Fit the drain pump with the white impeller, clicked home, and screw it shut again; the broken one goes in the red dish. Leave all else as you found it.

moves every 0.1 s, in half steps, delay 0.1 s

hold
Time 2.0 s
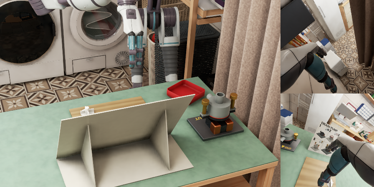C533 R504695621500600500511500401119t521487652i530630654m506630654e409677707 L741711694500600500489500599119t521513652i530370654m506370654e678716790

hold
Ri501500500m501500500
Ri503500500m502500500
Rm503500500
Ri503501500
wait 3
R498500502502500498500i500497501
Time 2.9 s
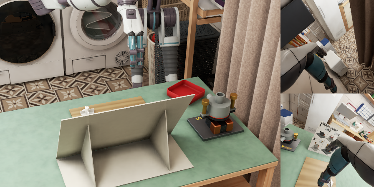C533 R504695621500600500511500401119t521486652i534630654m509630654e409677707 L741711694500600500489500599119t521513652i530370654m506370654e678716790

R493496505512502485500t500503501i500494501m500496500
R485490512526506469500t500507501i500491501m500493500
R473480523544518446500t500510501i500490500m500490500
R464472534558530432500t500511501i500490500m500489500
R462470538568540429500t500510500i500490500m500489500
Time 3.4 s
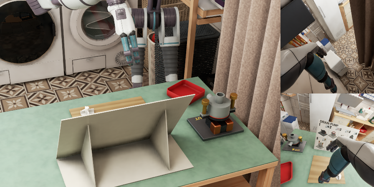C533 R502692626527594520506520402105t522495653i534618655m509621654e406679710 L741711694500600500489500599119t521513652i530370654m506370654e678716790

R468470539572544431500t500510500i500490500m500489500
R474470535579546440500t500511500i500489500m500489500
R476472532584546447500t500511500i500489500m500489500
R481470530588542451500t500511500i500489500m500489500
R483470528590540451500t500510500i500489500m500489500
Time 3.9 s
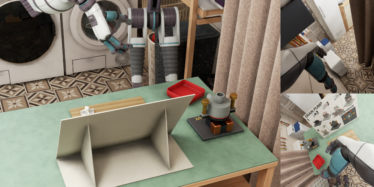C533 R496682636580540544497576435071t522511653i534602655m509604654e399685720 L741711694500600500489500599119t521513652i530370654m506370654e678716790

R485466525593536456500t500509500i500489500m500489500
R490464519595532458500t500509500i500493500m500489500
R499460512595530462500t500509500i500494500m500495500
R510460503596532468500t500509500i500496500m500495500
R519460492596534472500t500503499i500495499m500497499
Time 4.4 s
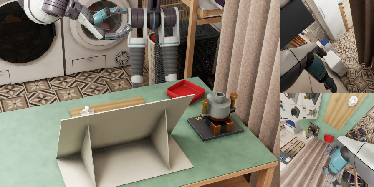C533 R495670640595478521521597508043t521525654i534588655m509589655e396691727 L741711694500600500489500599119t521513652i530370654m506370654e678716790

R528462483595538474500t501516496i499490498m500489497
R537470472593540476500t500501500i499500500m500499500
R548474465591542476500t500506499i500498500m500498500
R557486454591544474500t499494502i501505501m500504502
R564494451588544471500
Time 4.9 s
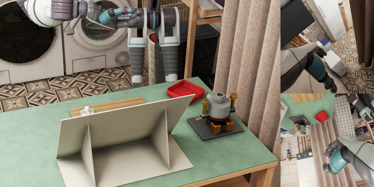C533 R504661630585464461553558562029t522534652i533583654m509584654e394694731 L741711694500600500489500599119t521513652i530370654m506370654e678716790

R559500456573536474500
R548502467557526478500i500501500
R526502481532516487500
hold
R500500500
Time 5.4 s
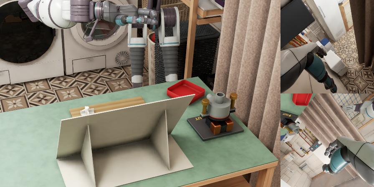C533 R514661620566479428575514565036t521530653i534586654m509586655e396695730 L741711694500600500489500599119t521513652i530370654m506370654e678716790

hold
R502500500
hold
hold
R502500498
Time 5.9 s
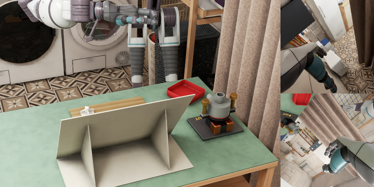C533 R514661620566479428575514564036t521530653i534586654m509586655e396695730 L741711694500600500489500599119t521513652i530370654m506370654e678716790

hold
R502500500
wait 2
R520504486521508490500
R539508472545516479500
R561512460568522465500
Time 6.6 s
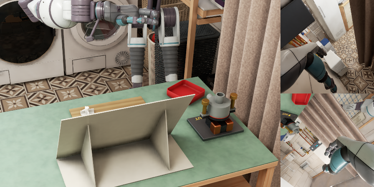C533 R516662619564481426577510564036t521530653i534586654m509586655e396695730 L740711694500600500489500599119t521513652i530370654m506370654e678716790

R571516454583526455500
R573522454592526448500
R571526457592524446500
R567530461592522446500
R564534463594524446500
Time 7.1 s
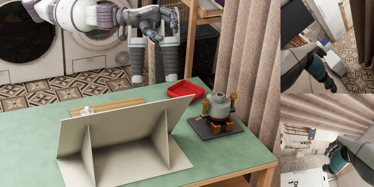C533 R532668607547519414577443529036t521530653i534586654m509586655e402690719 L741711694500600500489500599119t521513652i530370654m506370654e678716790

R562540465596526448500
R562544467596530452500e547452439
R562548469597534458500
R566552471596538464500
R565552475596542472500
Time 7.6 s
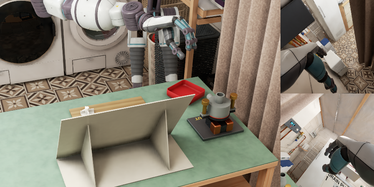C533 R548680599548563438541422453036t521530653i534586654m509586655e413678704 L741711694500600500489500599119t521513652i530370654m506370654e678716790

R564558481595548480500e602464433
R560556484589554492500e616466434
R556558488582558501500e632470438
R547560493571562512500e641474443
R540556498558564520500e648472452
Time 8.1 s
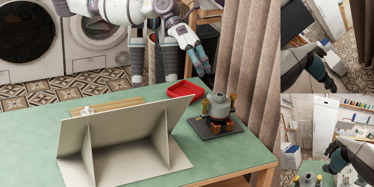C533 R563696596543588481497480402036t521530653i534586654m509586655e439670688 L741711694500600500489500599119t521513652i530370654m506370654e678716790

R532550501545566529500e651470460
R524540505535564534500e650468470
R515534508524564537500e647470482
R511528509514560538500e642474491
R509524509506550535500
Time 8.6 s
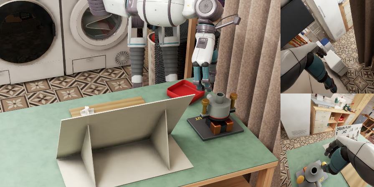C533 R569709597519598500445510417036t521530653i534586654m509586655e475664679 L741711694500600500489500599119t521513652i530370654m506370654e678716790

R505522507503538528500
R502512502500522516500
hold
hold
hold
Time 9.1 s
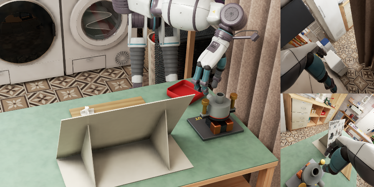C533 R570713598501600500423501436036t521530653i534586654m509586655e494662679 L741711694500600500489500599119t521513652i530370654m506370654e678716790

hold
hold
R500516498
R499532494t500499500i500501500m500501500
R497548494
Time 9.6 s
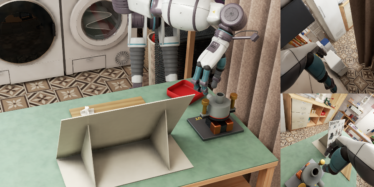C533 R570714598500600500423500436036t521530653i534586654m509586655e494663680 L741711694500600500489500599119t521513652i530370654m506370654e678716790

R497548494
R500544496
R500536500e504510502
R502520500t501499500e502502500
hold
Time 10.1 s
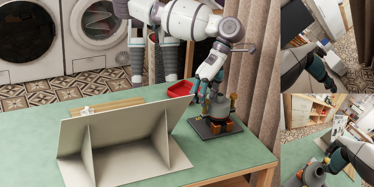C533 R569725597500600500423500436036t520531653i534587654m509587655e495668681 L741711694500600500489500599119t521513652i530370654m506370654e678716790

Rt502502500i500499500m500498500
R502504500500500502500t501505500i500495500m500494500
Rt501508500i500492500m500491500
Rt501503500i500489500m500494499
Rt501503500i500495500m500494499
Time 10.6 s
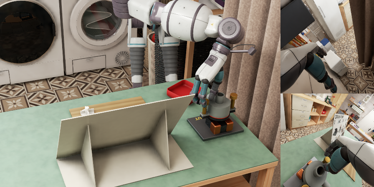C533 R569726597501600500423501436027t521535653i534583655m509582655e495668681 L741711694500600500489500599119t521513652i530370654m506370654e678716790

Rt500502501i499500500m500499500
Rt500503500
Rt500501500i500499500
R500500500t501504498i500495499m500496498
Rt501511496i499491498m500492497
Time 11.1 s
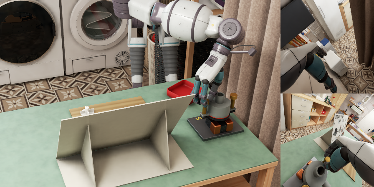C533 R569726597500600500423500436020t521539653i534579655m509580655e496668681 L741711694500600500489500599119t521513652i530370654m506370654e678716790

Rt502517495i498489497m500490496
Rt502519494i498489496m500489496
Rt502521493i498488496m499489495
Rt502522492m499488495
hold
R502500502500496500500
R500500502500472500500
R498500502500444500500
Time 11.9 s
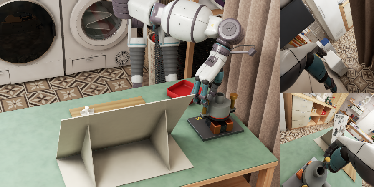C533 R569726597500600500425500434016t522541652i534577654m508579654e495668681 L741711694500600500489500599119t521513652i530370654m506370654e678716790

R498500502500418498500e396498493
R498500500500406498500t500518494i498489497m500489496
R498500500500398498500t501521493i498488496m500488495e387494502
R498500500502398498500
R498500500502398498500e411496508
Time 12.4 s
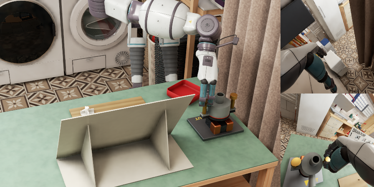C533 R568726597498600500491499400016t522541652i534576654m508578654e472667680 L740711694500600500489500599119t521513652i530370654m506370654e678716790

R498500500500402496500e427486508
R498500498500412496500
R498500498502422496500e471492505
R500500498502428496500
R500500496502430496500
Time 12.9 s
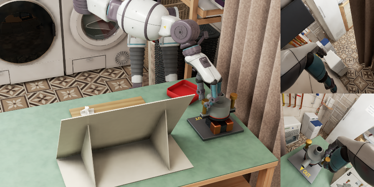C533 R568726597499600500564501423016t522541652i534576654m508578654e457664681 L740711694500600500489500599119t521513652i530370654m506370654e678716790

R500500496500438498500t500518494i498492497m500491497
R502498498500480498500t500507498i499497499m500497499
R504494498500530498500t499500500i500501500m500501500
R504494498500562498500
R502494498500570500500t501500500i500501500m500501500
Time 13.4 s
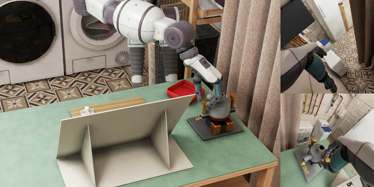C533 R568726597500600500576500435020t521538653i534576654m508579654e457666682 L741711694500600500489500599119t521513652i530370654m506370654e678716790

R502498500500572500500i500501500m500501500
R502498500500580500500t501499499i500503500m500503500
R502500500500586500500t501499499
R502500500500592502500
R500500498500598502500e583502491
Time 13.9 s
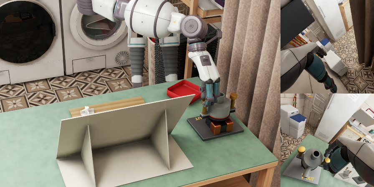C533 R568725597501600501518501402024t522537652i534579654m508582654e461665681 L741711694500600500489500599119t521513652i530370654m506370654e678716790

R502500498498604504500t500499501i500501500m500499500
R502500498498604504500t499497501m501500500e615502495
R502506500500596504500t499501501i500497500m501497500
R500506498500584504500t499504500m501496500
R500504500500542504500i500496500m500495500
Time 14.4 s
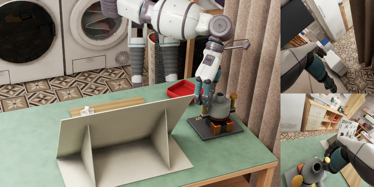C533 R569725597502600500437501422024t522536653i534579654m509581654e484667680 L741711694500600500489500599119t521513652i530370654m506370654e678716790

R500504502500484504500t500504500i500502500m500501500e488494499
R498502502500436502500t500502500i499499500m500498499
R496500502500412500500t501511497i499494498m500493497e396490495
R496502502500402500500t502520493i498489497m499488495
R498500500500398498500t502523491i498488496m499488495
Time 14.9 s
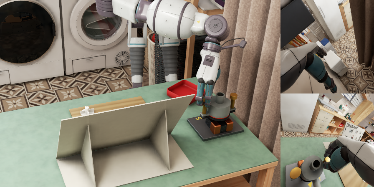C533 R569726597499600500467500406018t522540653i534578654m509579654e480666679 L740711694500600500489500599119t521513652i530370654m506370654e678716790

R498500500500400498500t501523492i498488497m499488496e406496510
R498500498500406496500i498488496e425486508
R498500498502412496500e443482506
R498500498502422496500
R498500496500428496500
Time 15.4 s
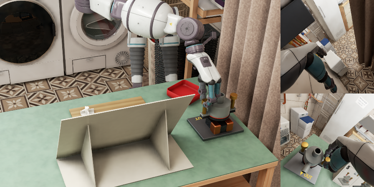C533 R568726597499600500548500412016t522541653i533576654m508578654e459663681 L740711694500600500489500599119t521513652i530370654m506370654e678716790

R498500496500430496500
R498500496502430498500
R500498496502452498500t500514496i499494499m500493498
R502496496502502498500t500502500i500499500m500499500
R502494498502546498500t499500500i500501500m500501500
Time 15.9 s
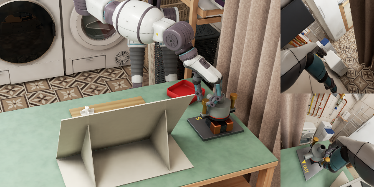C533 R568726597500600500585500447017t523540653i533576654m508577654e458666681 L741711694500600500489500599119t521513652i530370654m506370654e678716790

R502494498500566500500t500500499
R502494500500572500500t500501499i500501499m500501499
R502496500498576500500t501500500i500501500m500501500
R502500500498582500500t501499500i500503500m500502500
R502500500500588500500m500502500
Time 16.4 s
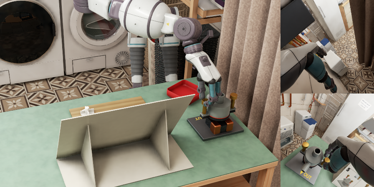C533 R568725597500600500541500409021t522537653i534578654m508580654e458663681 L741711694500600500489500599119t521513652i530370654m506370654e678716790

R500500498500594502500m500502500e572500490
R502498498500600502500i500499500
R502498498500604504500t500499500i500499500m500499500e609500494
R504504500500602504500t499500500i500501500m501499500
R504504500500592504500t499503500m501496500
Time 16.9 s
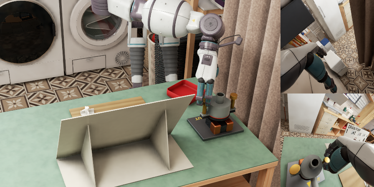C533 R568725597502600501459501409024t522536653i534580654m508582654e475665679 L741711694500600500489500599119t521513652i530370654m506370654e678716790

R502508500500572504500m501496500e598504507
R500506500500518504500i500502501m501500500e530496501
R498502500500464504500t500499500m500499499
R496502502500424502500t501508498i500497499m500494498
R496498502500406500500t502517494i499491497m499489496e390492496
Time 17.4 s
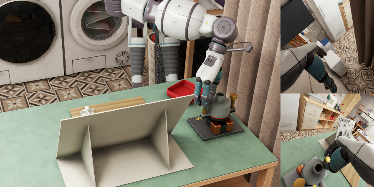C533 R569726597500600500442500418023t522538653i534583655m509581654e488665680 L741711694500600500489500599119t521513652i530370654m506370654e678716790

R498500502500398498500t502523492i499488496m499487495
R498498500500398498500e397492507
R498498498500404496500i499492498
R498498498500408496500t500521493e433484507
R498498498502416496500
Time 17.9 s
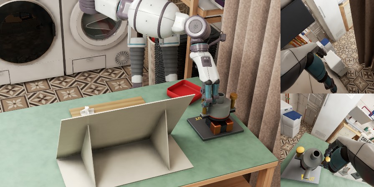C533 R568726597498600500525500403016t523541652i534577653m508579654e463664680 L741711694500600500489500599119t521513652i530370654m506370654e678716790

R500498498502426496500e472492503
R500498496502432496500
R500498496500432496500
R500498496500432498500
R502498496500448498500
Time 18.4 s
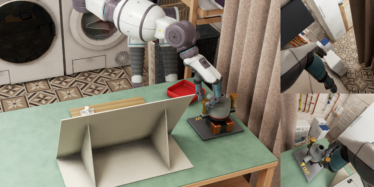C533 R568726597499600499579500439016t523541652i534577653m508579654e456663681 L740711694500600500489500599119t521513652i530370654m506370654e678716790

hold
R504498498502494498500
hold
hold
R504498498500506500500t499521492i499494498m500490496
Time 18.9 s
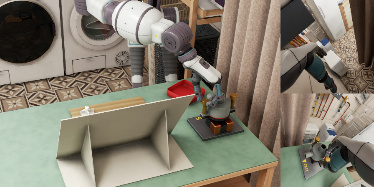C533 R567726597500600499588500453016t523541652i534577653m508578654e458665681 L740711694500600500489500599119t521513652i530370654m506370654e678716790

R504496498502528500500t499510497i499497499m500495498
R502492498502552500500t501500500i500501500m500499500e488504503
R502490498500568498500t501500500m500501500e491514505
R502492498498572498500t501500500i500501500e500512502
R502492498498576500500t501500500i500501500e514498498
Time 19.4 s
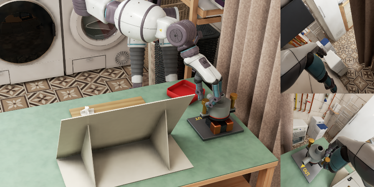C533 R568725597500600500566500425020t523538653i534578653m509580654e457666682 L741711694500600500489500599119t521513652i530370654m506370654e678716790

R502500500500584502500i500501500m500501500e531500493
R504500498500592502500t500500499i500501500
R504502498500598502500e572502490
R502500498498602502500
R502498498498604502500
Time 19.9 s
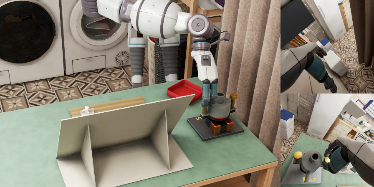C533 R568725597501600501495501400022t523538652i534579653m509581654e465667680 L741711694500600500489500599119t521513652i530370654m506370654e678716790

R502502500500602504500t498497501i500503501m500499500e619502499
R502504498500592504500i500499501m500496500
R502502498500576504500t499497501
R500506500500526504500i500496500m501500500
R500502502500468504500i500496500m500501500e466494496
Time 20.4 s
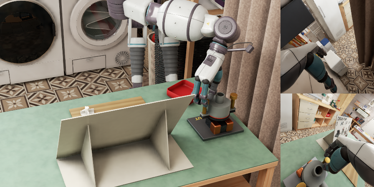C533 R569726596501600500428501431024t521535653i534579654m509579655e491668680 L741711694500600500489500599119t521513652i530370654m506370654e678716790

R498500502500426502500t500504499i500499500m500497499
R496500502500408500500t501513497i499496499m500492498
R496502500500400498500t502522494i498492497m499488496e387496502
R498500500500398498500t502523492i498490496m499488495
R498500498502400498500t501523493i499489497m499488495
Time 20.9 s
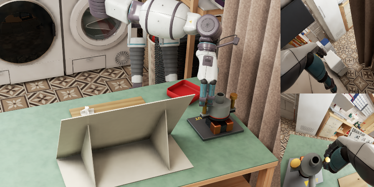C533 R568726597499600500490499401017t523539652i533576654m508577654e473667680 L740711694500600500489500599119t521513652i530370654m506370654e678716790

R498500498502402496500i499490497e427488508
R498500498502410496500e447480504
R496500496500422496500
R496500496502430496500
R498500496502432496500
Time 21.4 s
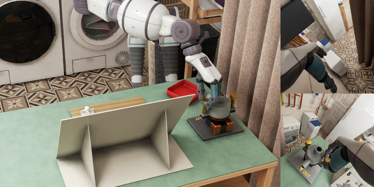C533 R568726597498600499559500419016t522540653i534575654m508577654e458664681 L740711694500600500489500599119t521513652i530370654m506370654e678716790

R498502496502434496500t500519493i498493497m500490496
R500500496500474498500t500508498i499497499m500496499
R500496496500528498500t499500500i501500500m500501500
R500494498502562498500t500499500i500501500
R500494498502570498500i500501500m500501500
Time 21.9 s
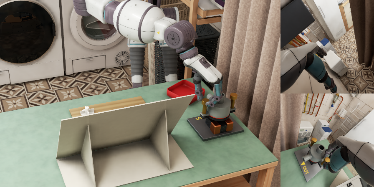C533 R568725597500600500576500435019t522538653i534576654m508578654e457666682 L741711694500600500489500599119t521513652i530370654m506370654e678716790

R500498500500572500500i499501500m500501500
R502500500500578502500t500499500i500502500m500502500
R502500500500586502500i500502500
R504500500498594502500
R502500500498600502500e583500491
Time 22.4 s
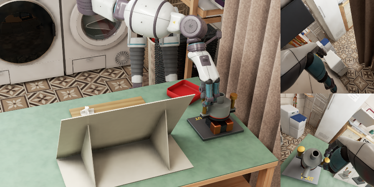C533 R568725597501600501526501403023t522536653i534579654m508580654e461665681 L741711694500600500489500599119t521513652i530370654m506370654e678716790

R504500500500602502500
R502500498500604504500t499499500i500502500m501500500
R502508500502596504500t499503500i500498500m501497500e621506501
R502508500502584504500t499504500m501495500e612500504
R500504500500540504500
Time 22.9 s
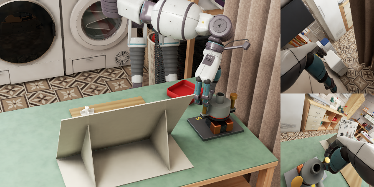C533 R568725596502600500437501423022t521537653i534579654m509579655e484667680 L741711694500600500489500599119t521513652i530370654m506370654e678716790

R500506502500484504500t500499500i500497501m500501500
R498504502500436502500t501505499i499500500m500496498
R498504502502410502500t502514496i499495498m499491496e398494495
R498502502502400500500t502524492i498491496m499487495
R498500502500398498500t502525492i499490497m499487495e393492504
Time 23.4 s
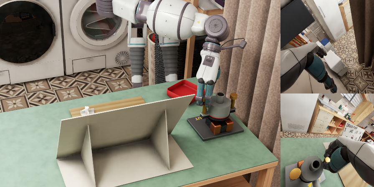C533 R569726597499600500467499406018t522539653i533576654m509578654e480666679 L740711694500600500489500599119t521513652i530370654m506370654e678716790

R498498500500398498500t501524492
R496500500502400498500t500523492e421492509
R496500498502408496500e441486506
R496500498502418496500
R498500498502426496500
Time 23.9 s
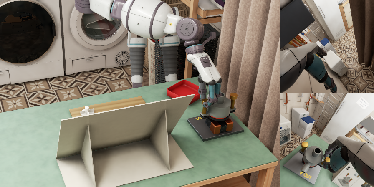C533 R568726597498600499549500413016t523540653i534575654m508577654e459663681 L740711694500600500489500599119t521513652i530370654m506370654e678716790

R498500496502430496500
R498500496502432496500
R500498496t499512497i499496499m500494498
R500494496500512498500t499500500i500499500m500500501
R500492498500552500500t499500500i500501500m500501500
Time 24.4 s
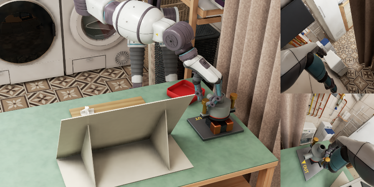C533 R568726597500600500584500446017t523539653i534575654m508577654e458666681 L741711694500600500489500599119t521513652i530370654m506370654e678716790

R500494498500568500500t500500499
R500496500500570500500t500500499i500501499m500501499
R502498500500576500500i500501500m500502500
R502500500500582500500t501499500i500502500m500503500
R504500500500588500500m500502500
